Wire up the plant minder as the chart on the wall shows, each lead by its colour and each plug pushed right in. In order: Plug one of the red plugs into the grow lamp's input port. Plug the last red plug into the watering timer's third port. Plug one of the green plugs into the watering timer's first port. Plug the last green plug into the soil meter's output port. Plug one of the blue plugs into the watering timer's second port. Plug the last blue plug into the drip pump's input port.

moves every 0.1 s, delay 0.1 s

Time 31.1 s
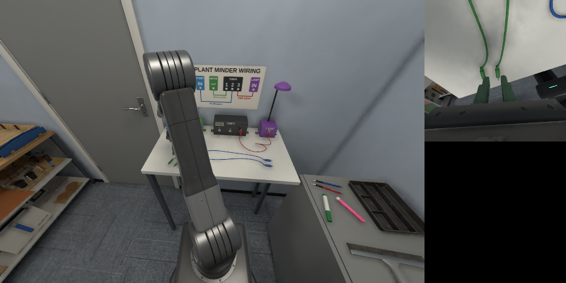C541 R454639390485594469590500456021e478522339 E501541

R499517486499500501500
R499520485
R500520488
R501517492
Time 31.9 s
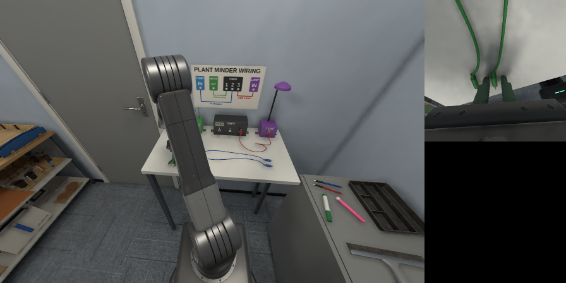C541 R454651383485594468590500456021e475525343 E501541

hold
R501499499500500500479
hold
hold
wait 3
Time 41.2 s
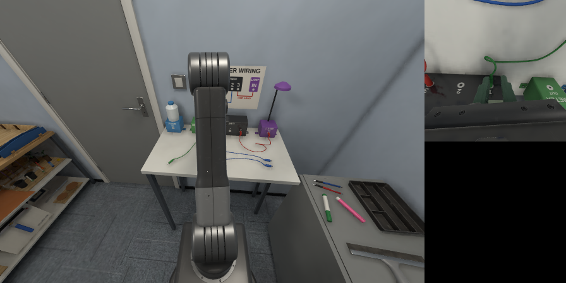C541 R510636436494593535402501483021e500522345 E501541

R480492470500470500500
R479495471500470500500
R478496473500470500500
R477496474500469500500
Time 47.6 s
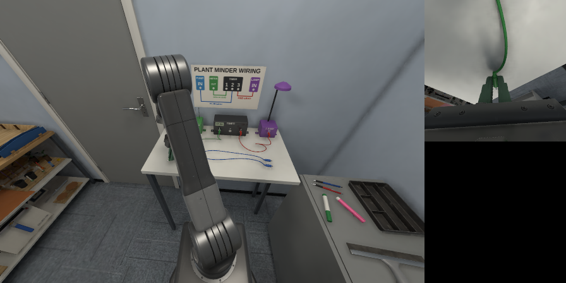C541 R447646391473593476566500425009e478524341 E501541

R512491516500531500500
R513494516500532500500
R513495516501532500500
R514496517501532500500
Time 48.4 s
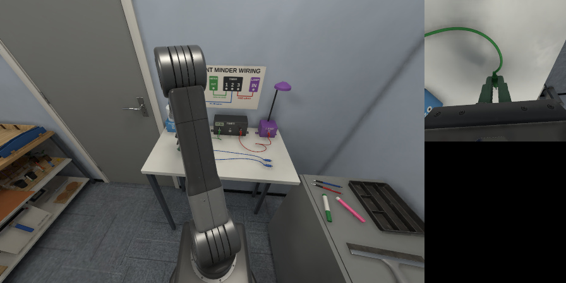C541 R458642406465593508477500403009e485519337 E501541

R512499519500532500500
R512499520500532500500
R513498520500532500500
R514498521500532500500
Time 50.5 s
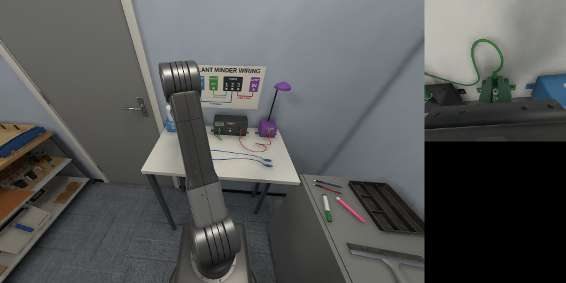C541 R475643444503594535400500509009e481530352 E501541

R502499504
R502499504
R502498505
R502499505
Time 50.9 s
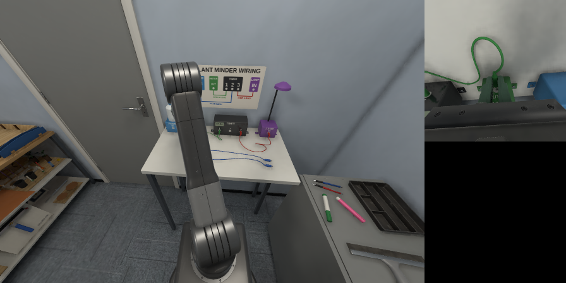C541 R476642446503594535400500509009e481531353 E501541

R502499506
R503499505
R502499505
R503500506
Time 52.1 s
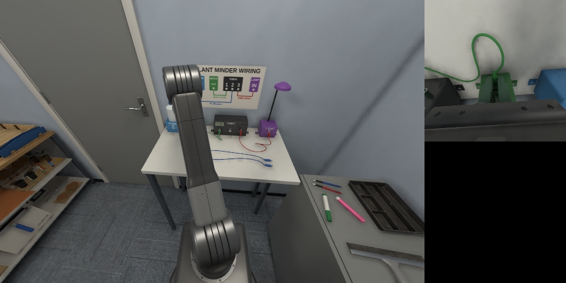C541 R476642449502594534400499508009e482533355 E501541

hold
hold
hold
R501499499500500500500
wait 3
R501499499500500500515
hold
hold
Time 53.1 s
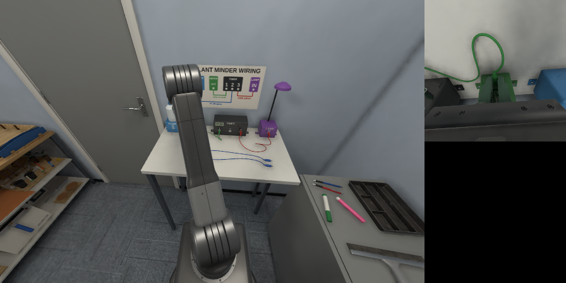C541 R476642449502594533400499508009e482533355 E501541

hold
hold
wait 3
R500499499502501500500
hold
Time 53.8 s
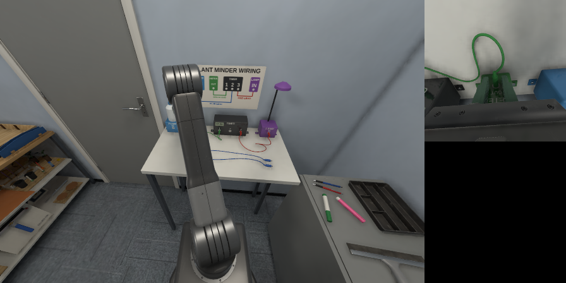C541 R476642449502594534400499509024e481533355 E501541

hold
hold
R504491490501504499500
R510483479501509500500
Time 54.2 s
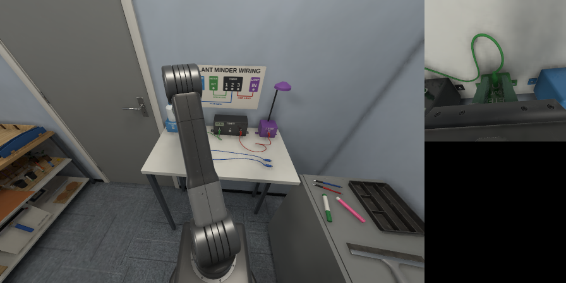C541 R477641448504594535401500511024e482531353 E501541

R520478468500515500500
R531481461500521500500
R539485459500526500500
R544489460500528500500
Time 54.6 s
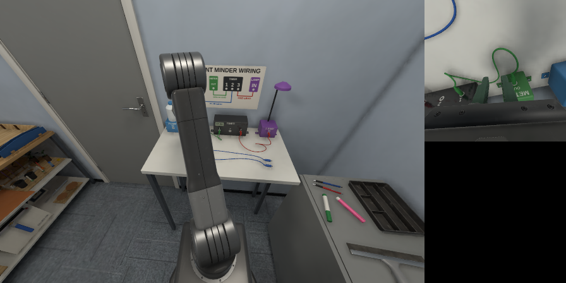C541 R488633433513593533408499539024e486522341 E501541

R549492463500528500500
R551494465500528500500
R552495468500527500500
R552495470500527500500
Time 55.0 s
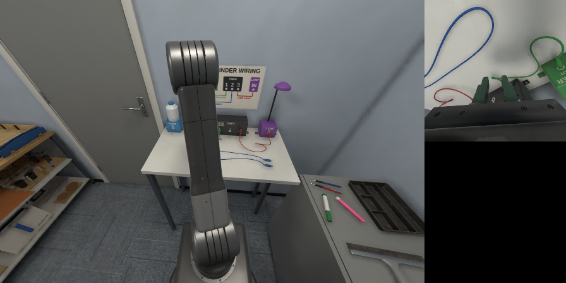C541 R509631418525593526431498573024e494516333 E501541

R552497470500526499500
R552498470500526499500
R553499472500525500500
R555500475500525500500
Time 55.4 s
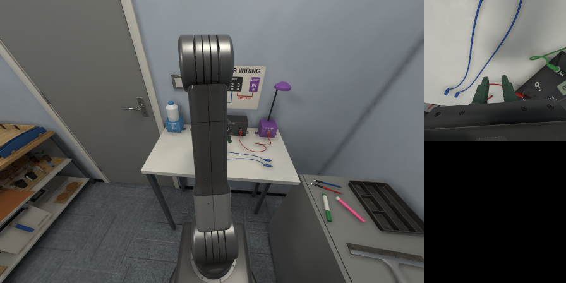C540 R531630406533593515464498593024e501514330 E501541

R555502477500524499500
R554504478500524499500
R555505479500523499500
R555507480500521500500
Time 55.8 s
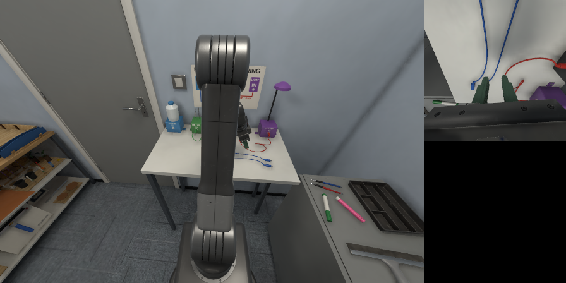C540 R555632397536593502498498600024e510515332 E501541

R548510483500517500500
R539511486500513499500
R529511491500509499500
R521509495500505499500
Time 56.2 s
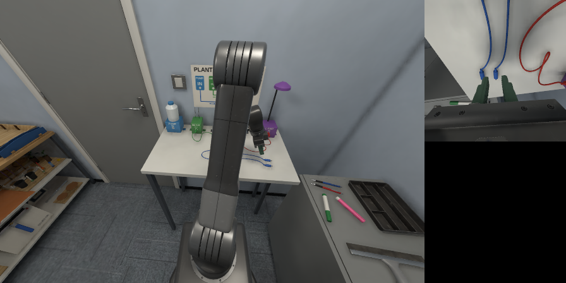C541 R572636391536593495519498598024e518518336 E501541

R511505498
R504501499500501500500
hold
hold
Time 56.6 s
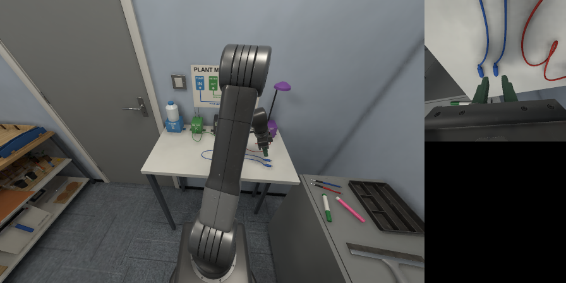C541 R575638390536593494521498598024e520519337 E501541

R499499499
hold
R498499499
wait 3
R505509498499500500500
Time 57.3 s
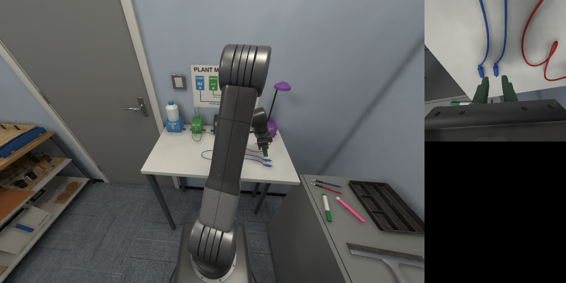C541 R575638390536593494521498598024e520519337 E501541

R510519497
R511525498499501500500
R507524498
R503519499
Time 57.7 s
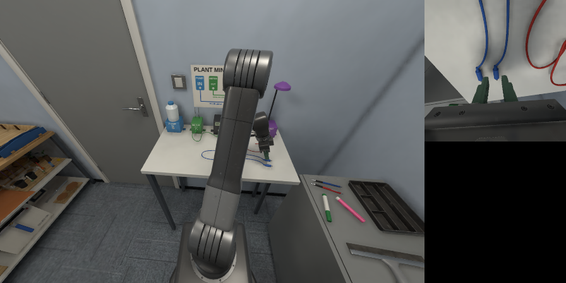C541 R578646390535593492522500598024e524524344 E501541

R500513498
R500507499
hold
hold
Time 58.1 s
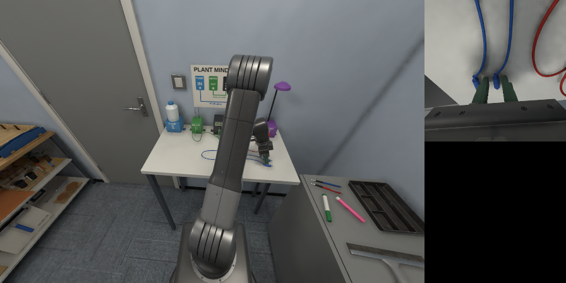C540 R579651390536593492522500598024e525526346 E501541

R499499499500500500476
hold
hold
hold
hold
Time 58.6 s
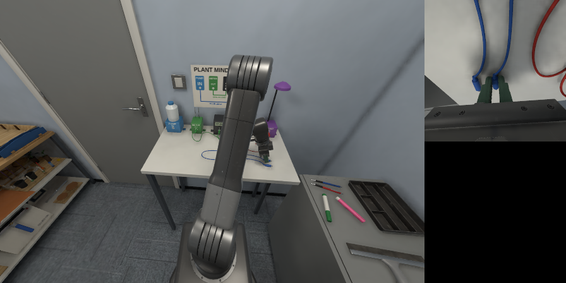C541 R579651390535593492522500598011e525526346 E501541

hold
R499487500500496500500
R498473503500490500500
R491465507501482500500
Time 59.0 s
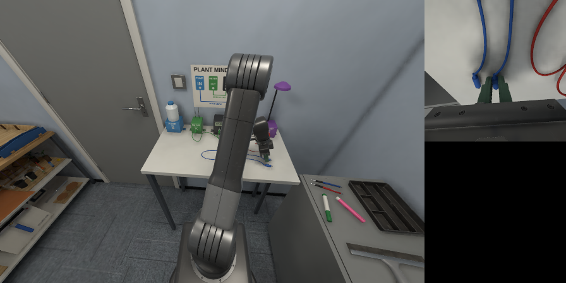C541 R579646390536593495515500599011e524523342 E501541

R483466512500474500500
R475473515500470500500
R471481517500468500500
R468487517500468500500
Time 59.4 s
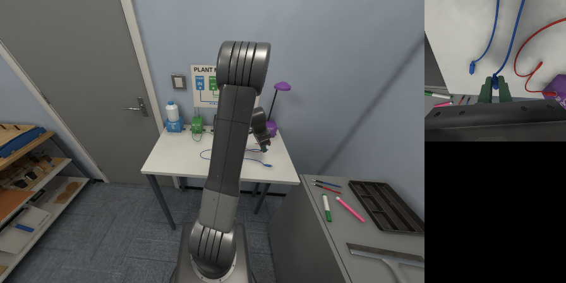C540 R569634397535593510473500596011e517517333 E501541

R467490517500468500500
R464493520500467500500
R461497522500467500500
R459500523500468501500
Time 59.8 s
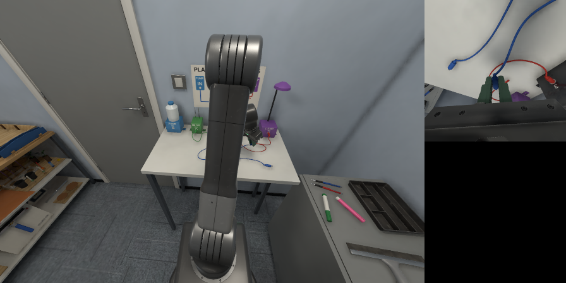C540 R554632405527593525432501573011e511514329 E501541

R459503524500468501500
R461507526500467500500
R464512529501468500500
R471517534500472501500
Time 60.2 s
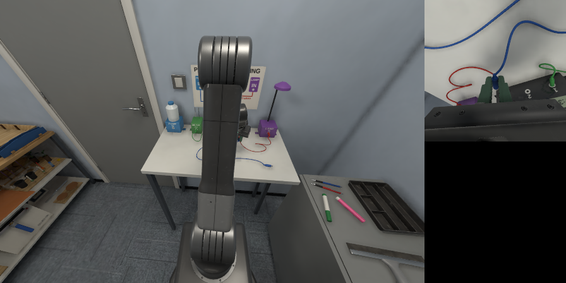C540 R538635417513593534406500533011e508516334 E501541

R478519537500477501500
R487515537500485500500
R495509533501493500500
R499504525501497500500
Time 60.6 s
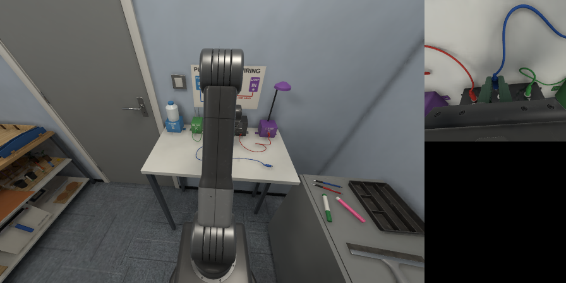C541 R532641432504593536401500510011e508524346 E501541

R501502518
R501500510500500500500
hold
hold
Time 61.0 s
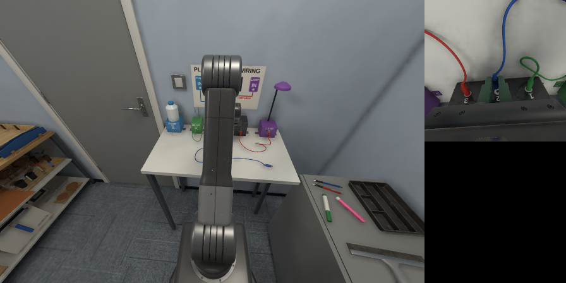C541 R532642438503593536400500509011e508526350 E501541

hold
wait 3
R501499499
hold
hold
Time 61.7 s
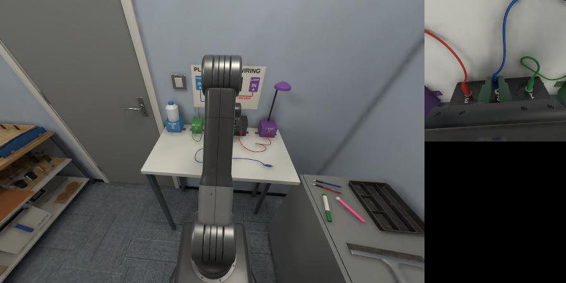C541 R532642438503593536400500510011e508526350 E501541

hold
R499500500
R499500502
R499501503
R498501502
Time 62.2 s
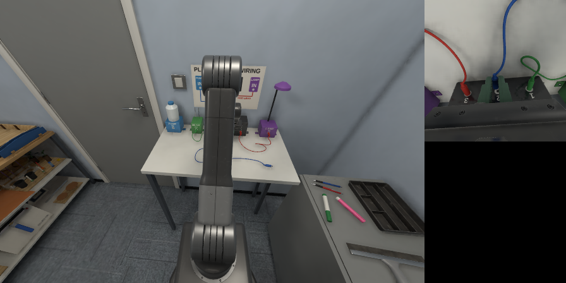C541 R532642439503593536400500510011e508527351 E501541

R498501503
R499500504501499500500
R500500505
R500499505
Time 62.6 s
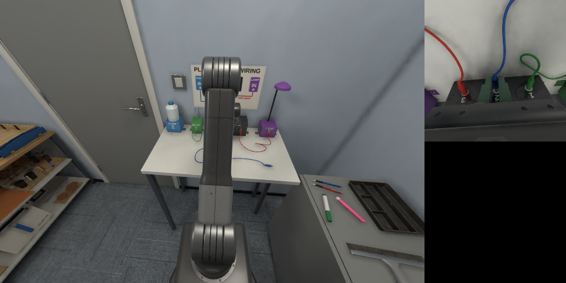C541 R531643441503593537400500509011e508528352 E501541

R500499505
R500500507
R500500508
R501500508
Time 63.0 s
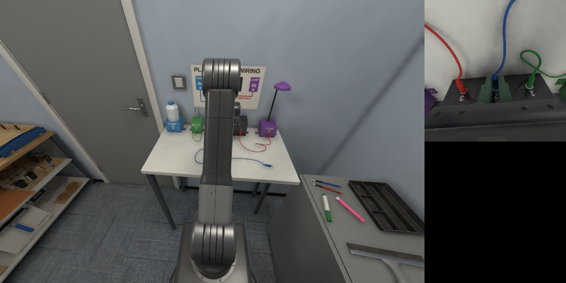C540 R532643443503593536400500509011e508529354 E501541

R501500509
R501500509
R500500510
R500500500501500500500
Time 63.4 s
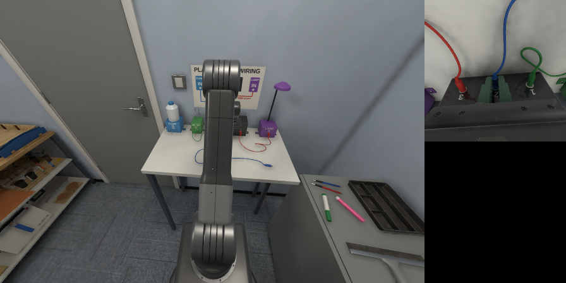C540 R532643444503594535400500509011e508530356 E501541

R500501500502500500500
R500501500
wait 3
R500499499
hold
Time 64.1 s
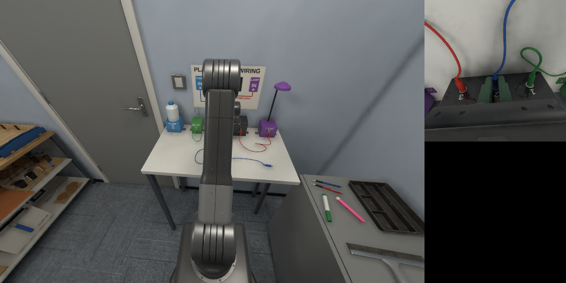C540 R532643443503593536400500509011e508529354 E501541

hold
hold
R500499499500500500514
R500499499500500500513
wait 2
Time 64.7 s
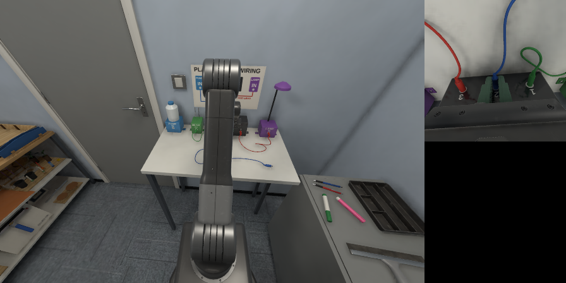C541 R532643443503593536400500509025e508529354 E501541

hold
hold
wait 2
R500491489501504500500
R502483477501509500500
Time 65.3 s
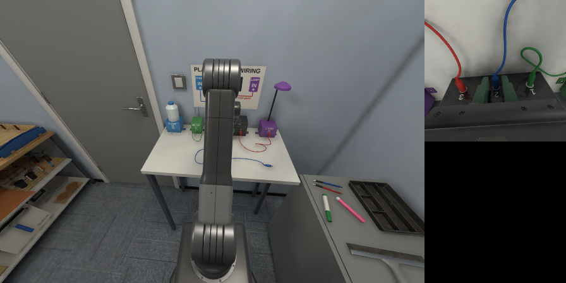C541 R532643442503593536400500509024e508528352 E501541

R507478463501517500500
R512480454500525500500
R517484451500529500500
R521489452500531500500
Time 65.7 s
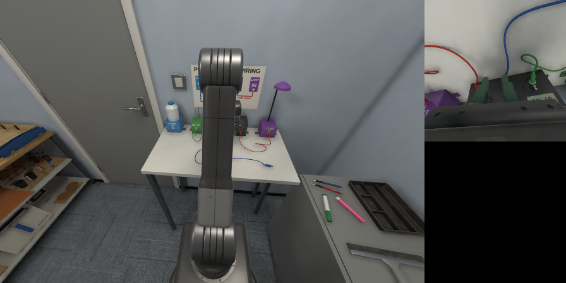C541 R535634427513593535407499537024e507518338 E501541

R524494455499532500500
R526496458499533500500
R526497460500533500500
R526497462500532500500
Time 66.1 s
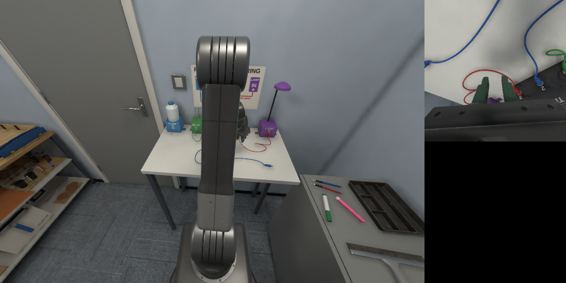C541 R546632408527593525435499576024e508514329 E501541

R528498463500532500500
R529500464500532500500
R530501467500532500500
R530503469499531500500
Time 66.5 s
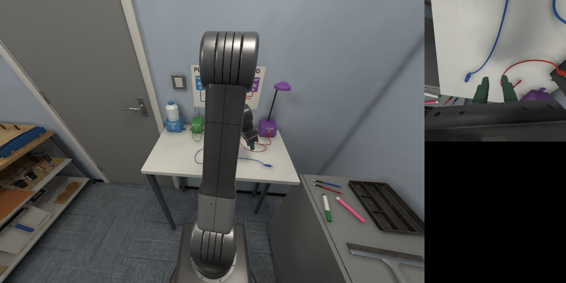C540 R558631393535593510476499597024e511513326 E501541

R529507474499528500500
R526511479500524500500
R521514486500517500500
R515513492500511500500
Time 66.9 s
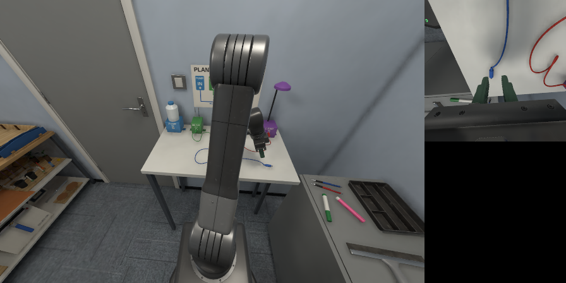C540 R569635382535593496515499599024e517515330 E501541

R508508496
R502502498500502499500
hold
hold
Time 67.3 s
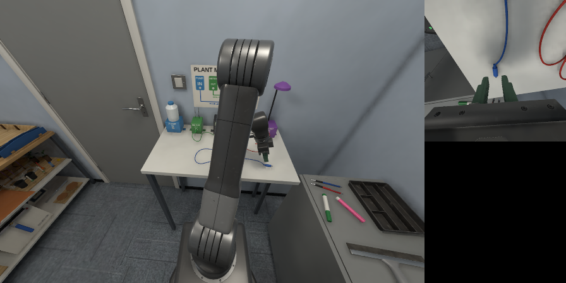C540 R573638381535593493522499597024e519517332 E501541

hold
hold
R507509499
R514518499499499500500
R513523499
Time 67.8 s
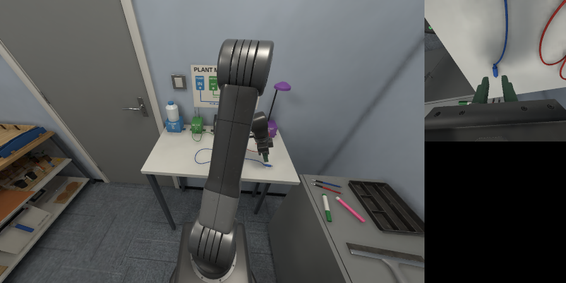C540 R575641381535593493522499598024e521519335 E501541

R508523497
R504519497
R501513499
R499507499
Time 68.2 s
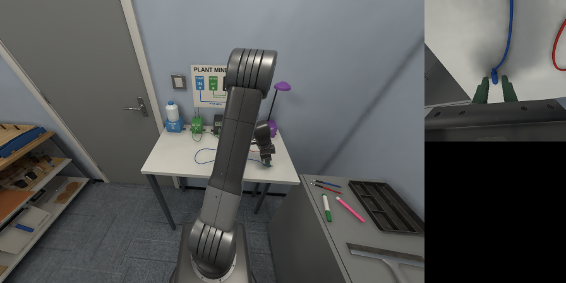C541 R578650380535593492521500598024e525523341 E501541

R499502499
hold
hold
R499499499500500500476
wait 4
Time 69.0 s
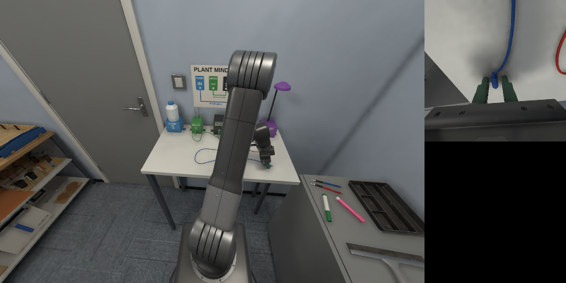C541 R578651380535593492521500598024e525523341 E501541

hold
hold
hold
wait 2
R497489500500497500500
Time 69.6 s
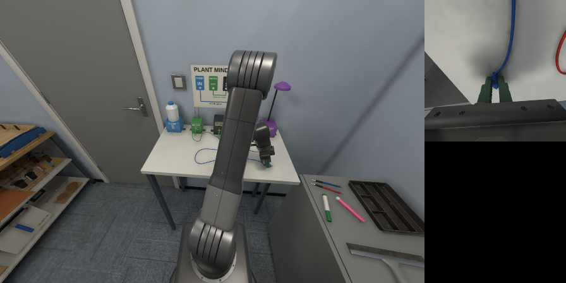C541 R578651380535593492521500598012e525523341 E501541

R492478501500492500500
R479471506500486500500
R467471511500482500500
R456477515500480500500
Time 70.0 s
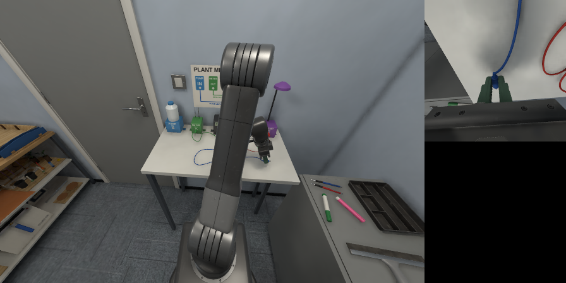C540 R570641383536593499503500600012e518517333 E501541

R450483516500479501500
R447489516500479501500
R446492517501480501500
R445493517501481500500
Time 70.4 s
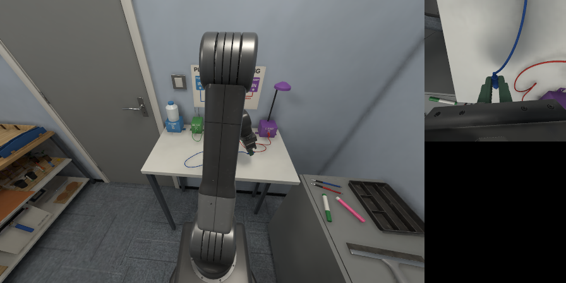C540 R548635391535593510473500596012e507513327 E501541

R444493518500482500500
R445495517500482501500
R445497516500483501500
R446498515500483501500
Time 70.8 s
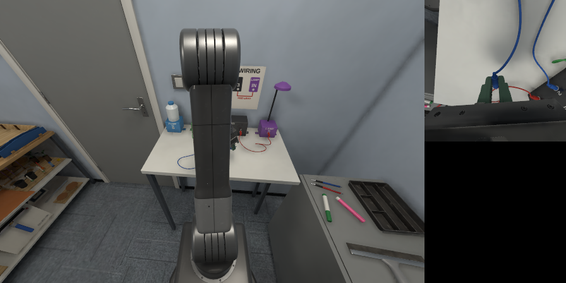C540 R525633398531593519449500586012e499512324 E501541

R446498516500483501500
R446498516500484501500
R444498517500485501500
R444499517500485500500
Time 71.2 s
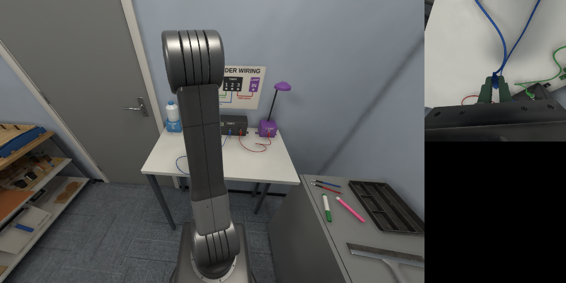C540 R501632405526593525430500571012e491513325 E501541

R444499517500485500500
R445500518501485501500
R447501520501484501500
R448503520500484501500
